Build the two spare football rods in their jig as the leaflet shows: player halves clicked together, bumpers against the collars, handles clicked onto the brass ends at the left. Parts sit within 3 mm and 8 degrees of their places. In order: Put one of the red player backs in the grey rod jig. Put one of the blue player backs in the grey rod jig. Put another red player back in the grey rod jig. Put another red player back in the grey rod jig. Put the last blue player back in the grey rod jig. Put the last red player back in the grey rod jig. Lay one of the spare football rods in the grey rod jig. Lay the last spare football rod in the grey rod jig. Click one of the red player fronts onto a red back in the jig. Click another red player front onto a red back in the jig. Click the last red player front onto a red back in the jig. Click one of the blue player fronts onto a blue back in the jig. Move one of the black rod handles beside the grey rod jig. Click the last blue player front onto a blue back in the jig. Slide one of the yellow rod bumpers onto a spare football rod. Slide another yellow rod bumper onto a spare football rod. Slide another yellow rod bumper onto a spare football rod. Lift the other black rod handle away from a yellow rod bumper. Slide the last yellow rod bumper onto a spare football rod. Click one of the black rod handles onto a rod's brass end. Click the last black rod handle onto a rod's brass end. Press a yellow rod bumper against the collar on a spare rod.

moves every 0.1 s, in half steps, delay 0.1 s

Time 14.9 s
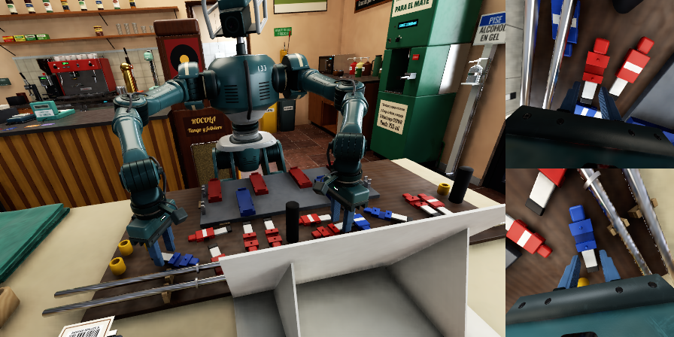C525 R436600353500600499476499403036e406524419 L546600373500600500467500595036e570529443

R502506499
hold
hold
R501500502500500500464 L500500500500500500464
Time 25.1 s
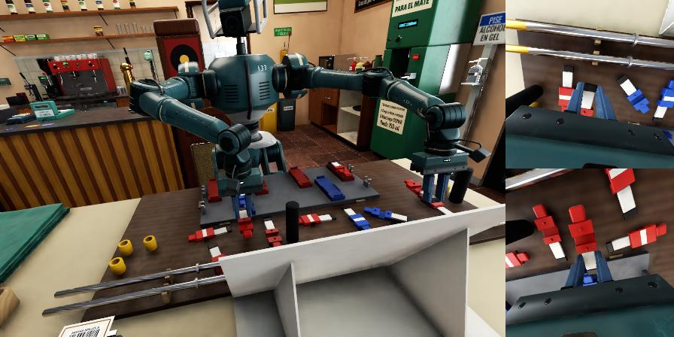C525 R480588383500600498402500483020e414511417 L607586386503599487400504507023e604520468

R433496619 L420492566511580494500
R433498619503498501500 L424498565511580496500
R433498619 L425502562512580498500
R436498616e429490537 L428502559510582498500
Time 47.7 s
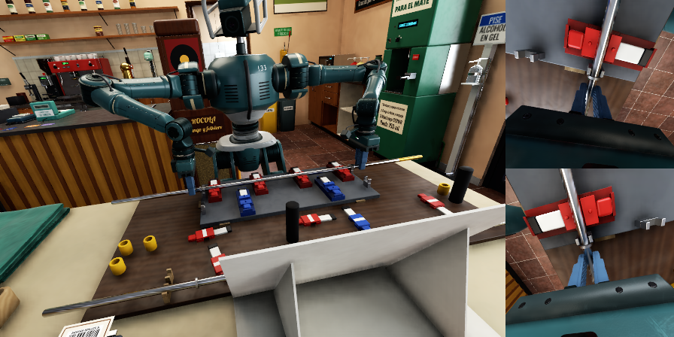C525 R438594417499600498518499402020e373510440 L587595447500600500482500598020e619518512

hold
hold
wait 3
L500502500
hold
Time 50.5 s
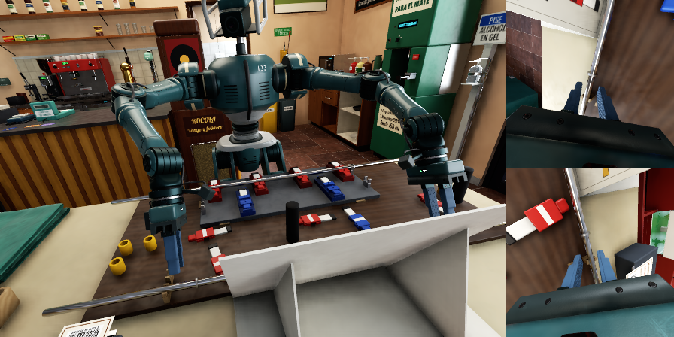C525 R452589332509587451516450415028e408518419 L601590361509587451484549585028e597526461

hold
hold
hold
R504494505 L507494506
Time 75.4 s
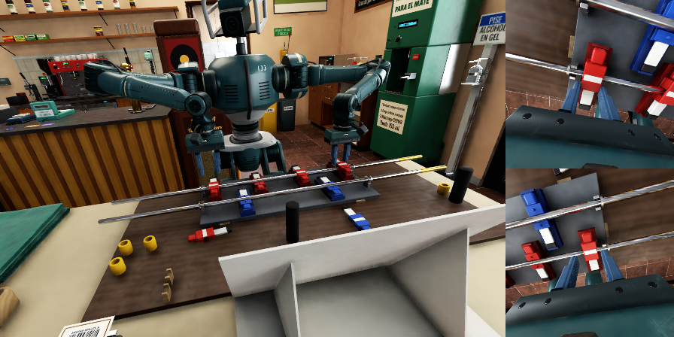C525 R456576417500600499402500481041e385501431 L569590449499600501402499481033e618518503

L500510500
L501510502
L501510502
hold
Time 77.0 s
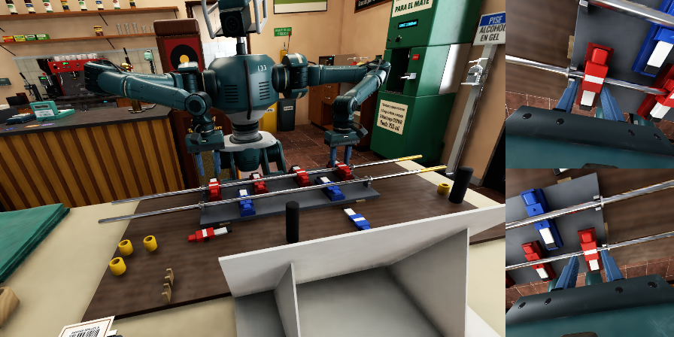C525 R456576416500600499402500481041e385501431 L569591449499600500402500482039e618518503

hold
hold
R502504482500504500500 L500482494
R506506459500514500500 L497464482
R509510433500538500500 L492460439
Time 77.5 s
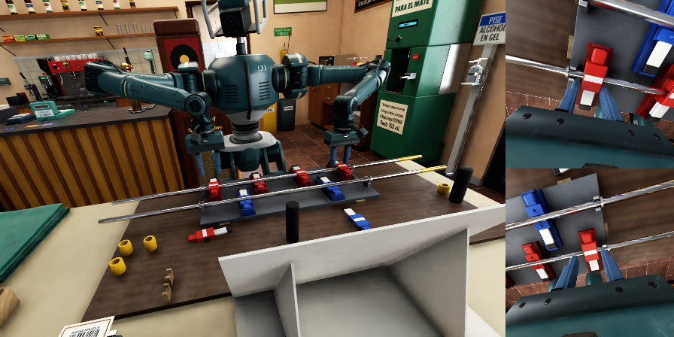C525 R456577414500600499401500484041e386502430 L569589448499600500402499481039e618517502

R510512417498562501500 L486472399500500500507e476482407
R509514416500574500500 L481486375
R509512420500578500500 L480494367
R509510422498582501500 L479500365
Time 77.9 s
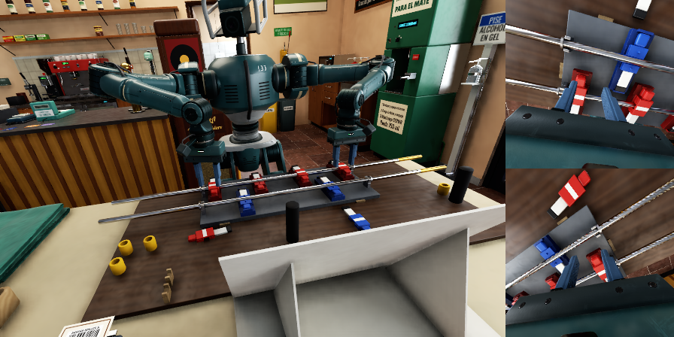C525 R458579397500600500405500530041e393504425 L566584426499600501402500482046e611515480

R511512426497580499500e536502482 L480502367
R510516424499580498500 L481502364
R508522424500578500500 L481508368
R506538442500570500500 L486528399
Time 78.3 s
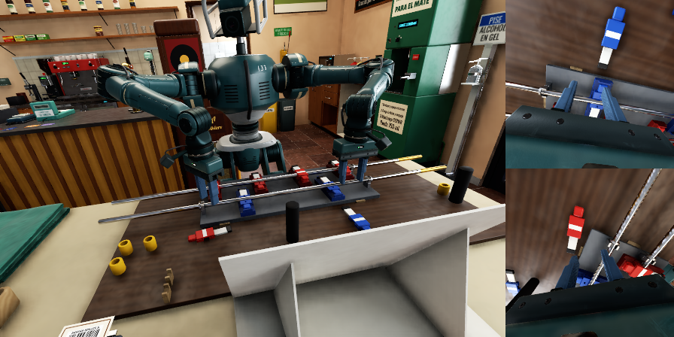C525 R460582380500600500439500579041e403506421 L561584397499600501402499481046e595517459

R506550464498556501500 L493546434
R503546484498532501500 L496546467
R500536496 L500538489
R500518500499502498500 L504520499
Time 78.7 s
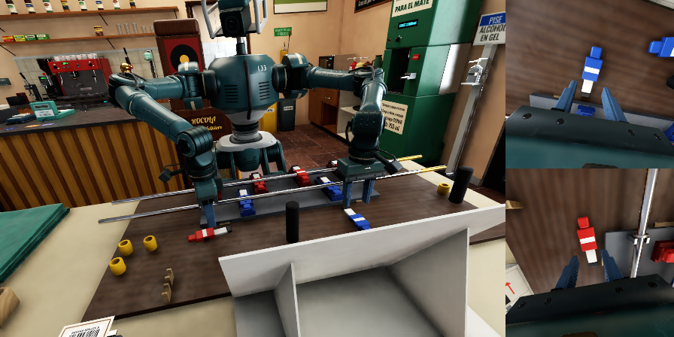C525 R461592374500600500469500595041e407512419 L559592384499600501402499482046e587522452

L503508501
R500500500500500500500
hold
hold
R498508501 L500508500
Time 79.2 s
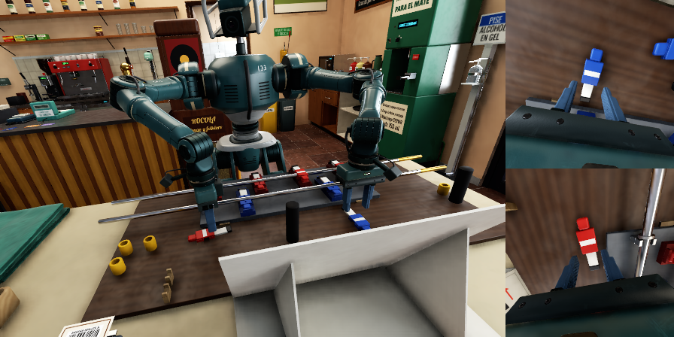C525 R461593374500600500469500595041e407512419 L560594384499600500402500482046e588522452

R498518501 L500518500
R500528500 L500528500
R500530500 L500530500
R500522500 L500522500
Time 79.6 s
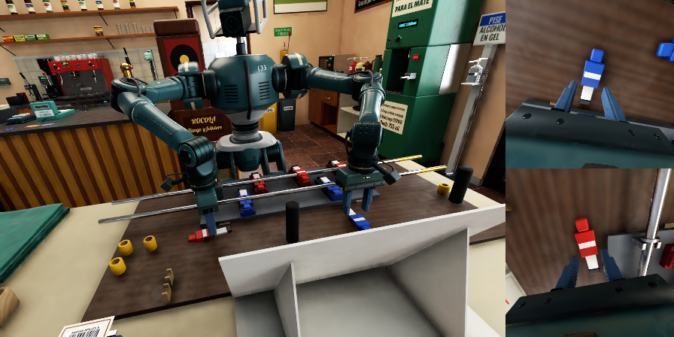C525 R461597374500600500469500595041e408515418 L560598384499600500402499482046e587525452

R500514500 L500514500
R500506500
hold
R500500500498500501460 L500500500500500500460
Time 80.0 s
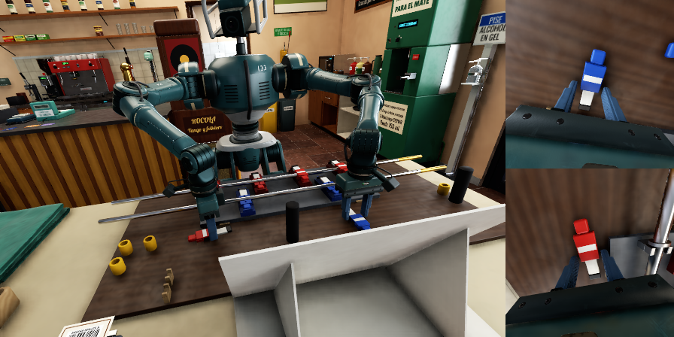C525 R461600374500600500469500595041e408516418 L560601384499600500402499482046e586526452

R500500500498500501460 L500500500500500500460
R500500500500500500462 L500500500500500500460
L500500500500500500466
hold
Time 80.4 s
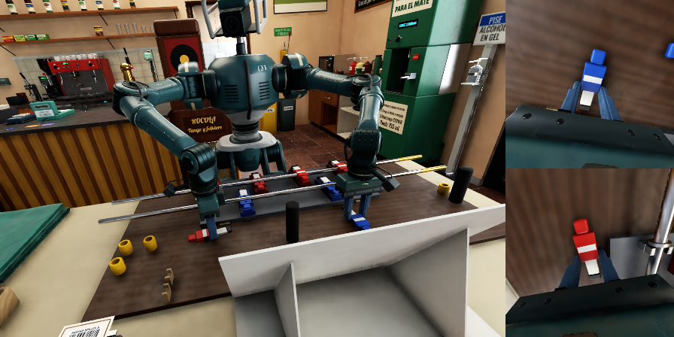C525 R461600374500600499469501595033e408516418 L560601384499600500402499482033e586526452

hold
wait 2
R500482500 L500484500
R501462504500496500500 L499466503
R509432518500478500500 L497438514e518460508
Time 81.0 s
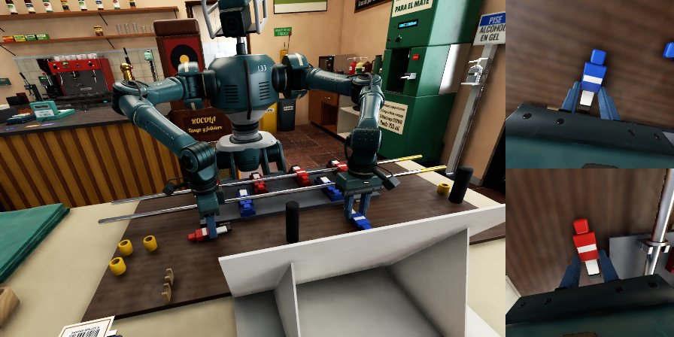C525 R461596374500600499468501595033e407514419 L560598384499600500402499482033e587524452

R520418537500460500500 L492422531
R538434567500442500500 L485434563
R550466594501430502500e501468504 L477458592502502499500
R556488603501426502500e513478500 L473482606
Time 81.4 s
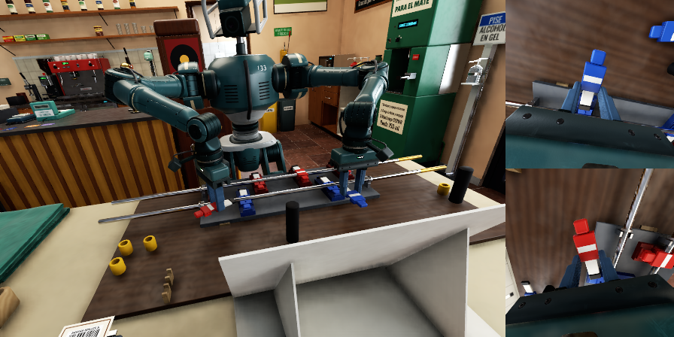C525 R469583387500600498433501575033e405505420 L557584397500600500402500482033e596515460

R557498600502424499500e522486496 L474498608
R553502597502424499500e523496493 L479508591
R555502601502424499500e535496491 L482510573
R556502605500428500500 L487514545
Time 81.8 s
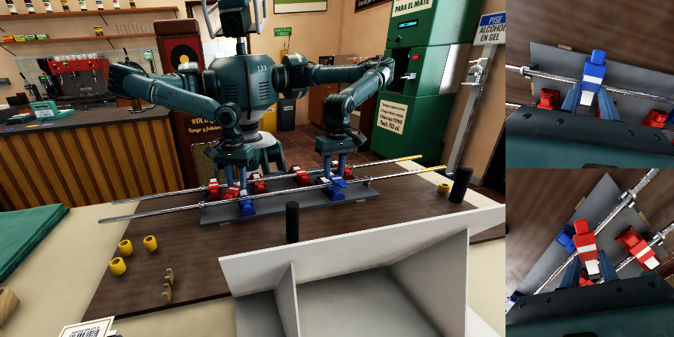C525 R481583409500600499403500526033e411503419 L552585417500600500402500483033e604514469

R556502605500432500500 L493518522
R549504591500446500500
R541508574502460499500 L501504502
R526512548502480499500
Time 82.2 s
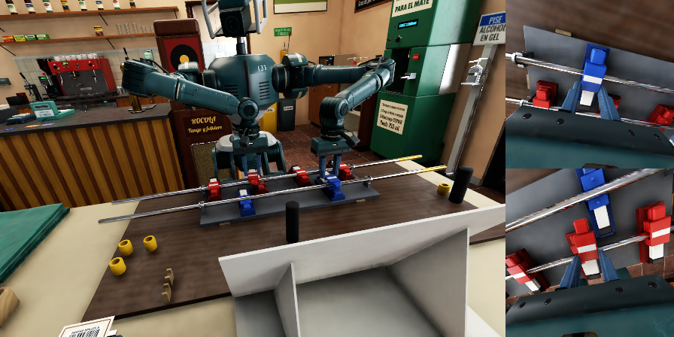C525 R492584429500600498401500485033e422503417 L551587420500600501402500482033e605515469

R514516525
R505512509500500500500
hold
hold
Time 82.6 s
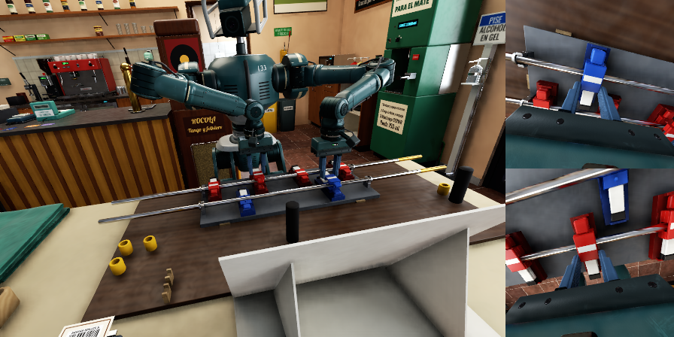C525 R494586432500600498402500482033e425504417 L551587420500600501402500482033e605515470

R499506498 L500506500
R499512498 L502512499
R499514498 L502516499
R500514500 L500514500
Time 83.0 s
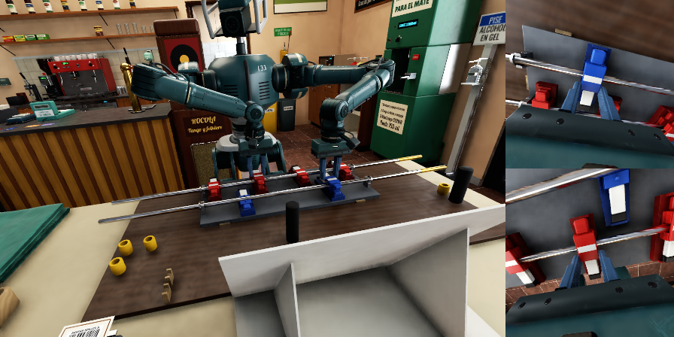C525 R494588432500600498402500482033e426506416 L551589420500600501402500482033e605516469

R500512500 L500512500
R500512500 L500512500
R500510500 L500516500
R500510500 L502512499
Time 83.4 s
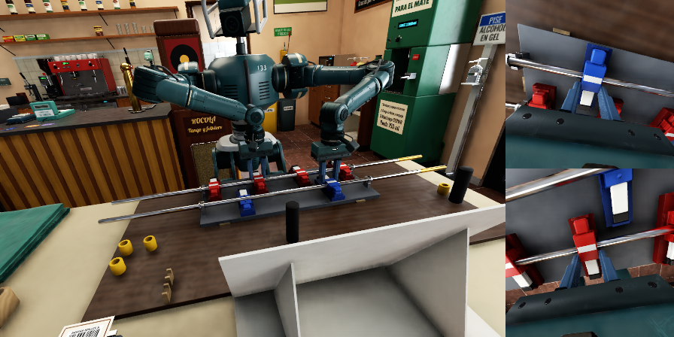C525 R494590432500600498402500482033e426507416 L551591420500600500402500483033e604517469

L502510499
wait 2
R499500498 L502502499
R499494498 L503494501
R500492500 L503492501
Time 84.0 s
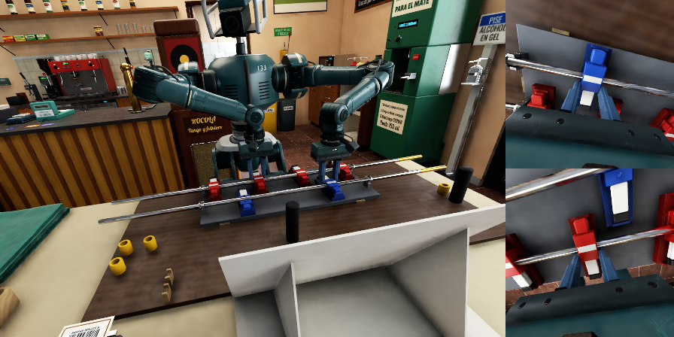C525 R493590432500600499402500482033e426507416 L551591420500600501402500483033e605517469

R500494500500500500500
L502494499
hold
L502496499
R500500500 L502500499
R500506500498500501515 L502504499500498500514
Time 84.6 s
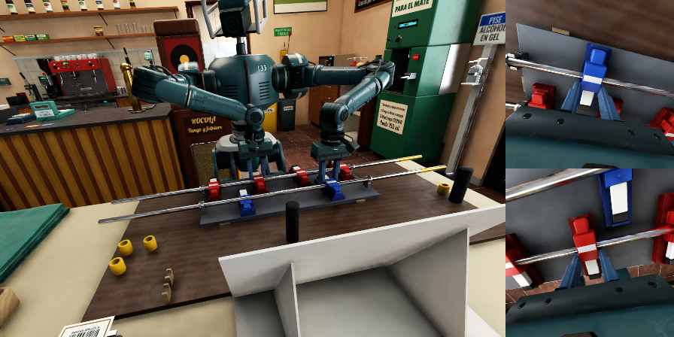C525 R493590432500600499402500482033e426507416 L551591420500600501402500483033e604517469

R500506500498500501510 L502506499500500500513
R500504500500500500500 L502504499500500500500
hold
hold
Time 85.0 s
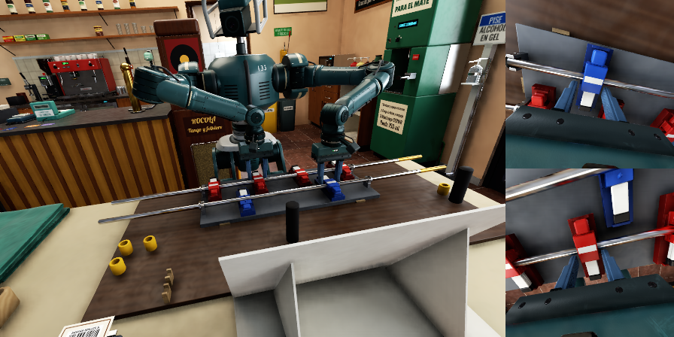C525 R493591432500600499402500482043e426507416 L551592420499600501402500482046e605518469

hold
R500486500 L500486500
R500470500 L500470500
R500454500 L498454501
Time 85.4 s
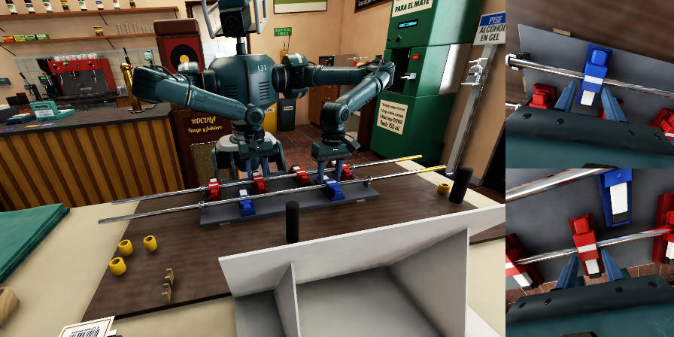C525 R494588432500600499402500482043e425506416 L551588420499600501402500482046e605516470

R500448500 L498448501
R499456498e494470507 L500456500
R499472498 L500472500
R500488500 L500488500
